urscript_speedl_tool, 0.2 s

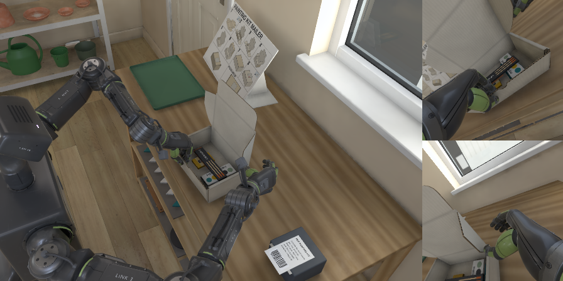R 157 907 794, -18 47 86, 98 -1 21, 49, tips 13 17 124, 21 80 125, 4 80 125, -12 81 122, -27 83 109. L -72 984 878, 8 100 4, -88 9 -47, 0, tips 16 -39 124, 21 -50 125, 5 -50 124, -12 -49 121, -27 -48 109. Base. Camera 1843, 2 71 70, 100 -2 0

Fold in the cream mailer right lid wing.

speedl(in_tool([0.108, -0.018, 0.074, 0.49, -0.03, -0.25]), a=5) # right
rq_move(108) # right
set_thumb([0.001, -0.005, -0.002]) # right
set_index([0.000, 0.000, 0.000]) # right
set_middle([0.000, 0.000, 0.000]) # right
set_ring([0.000, 0.000, 0.000]) # right
set_little([0.000, 0.000, 0.000]) # right
speedl(in_tool([0.000, 0.000, 0.000, 0.00, 0.00, 0.00]), a=5) # left
rq_move(255) # left
set_thumb([0.000, 0.000, 0.000]) # left
set_index([0.000, 0.000, 0.000]) # left
set_middle([0.000, 0.000, 0.000]) # left
set_ring([0.000, 0.000, 0.000]) # left
set_little([0.000, 0.000, 0.000]) # left
set_base([0.000, 0.000, 0.00])
